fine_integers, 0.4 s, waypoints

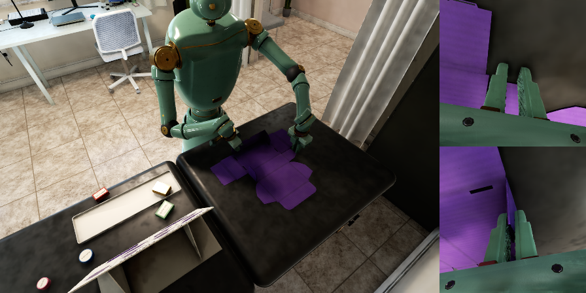R 456 -76 708, 0 37 -93, -100 0 0, 7. L 609 183 677, 0 4 -100, 100 2 0, 14. Base. Camera 1068 -556 1578, -57 35 -74, 54 84 -2
45619,-7648,70797,-20088,20147,3880,717,60897,18275,67743,-21801,-22180,-427,1395,0,0,0

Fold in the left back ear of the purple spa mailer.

45600,-7706,70053,-20165,20179,3957,454,60644,16576,68241,-21749,-22219,-323,1375,5,0,1
